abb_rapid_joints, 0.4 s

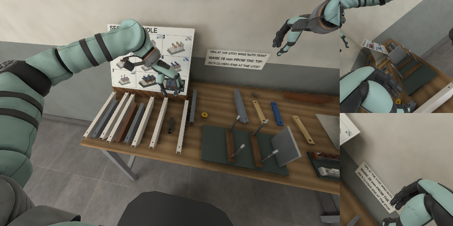R joints 95 72 -67 97 91 -76 69, 605 -231 339, 20 2 -98, 97 9 21, 26, tips 13 20 105, 18 58 106, 4 59 105. L joints 79 57 -60 93 144 -80 -14, 469 92 219, -17 -8 -98, -4 100 -8, 22, tips 13 -22 105, 18 -57 106, 3 -57 105. Torso joints 269. Base. Head 12 46. Camera 123 16 550, 61 14 -78, 20 -98 -2
T_ROB_R: MoveAbsJ [94.8,71.8,-67.2,97.2,91.4,-75.7,69.0], vmax, fine, tool0;
T_ROB_R: g_MoveTo 25.8;
T_ROB_R: Set_thumb [12.7,20.1,104.7];
T_ROB_R: Set_index [17.6,58.4,105.5];
T_ROB_R: Set_middle [4.0,58.8,105.2];
T_ROB_L: MoveAbsJ [79.0,56.9,-59.9,93.4,143.8,-80.2,-14.3], vmax, fine, tool0;
T_ROB_L: g_MoveTo 22.4;
T_ROB_L: Set_thumb [13.0,-21.7,104.7];
T_ROB_L: Set_index [17.6,-56.8,105.5];
T_ROB_L: Set_middle [3.5,-56.6,105.4];
Set_torso [268.7];
Set_base [0.0,0.0,0.0];
Set_head [11.5,45.9];

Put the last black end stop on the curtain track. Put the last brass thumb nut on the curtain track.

T_ROB_R: MoveAbsJ [94.6,70.9,-67.6,97.7,90.9,-76.1,70.5], vmax, fine, tool0;
T_ROB_R: g_MoveTo 26.0;
T_ROB_R: Set_thumb [12.8,20.0,104.7];
T_ROB_R: Set_index [17.6,59.4,105.5];
T_ROB_R: Set_middle [4.0,59.1,105.1];
T_ROB_L: MoveAbsJ [78.4,56.6,-60.0,93.3,143.2,-79.8,-14.7], vmax, fine, tool0;
T_ROB_L: g_MoveTo 22.5;
T_ROB_L: Set_thumb [13.2,-21.5,104.7];
T_ROB_L: Set_index [17.7,-56.5,106.0];
T_ROB_L: Set_middle [3.5,-56.6,105.5];
Set_base [0.0,-0.3,0.0];
Set_head [11.7,45.8];
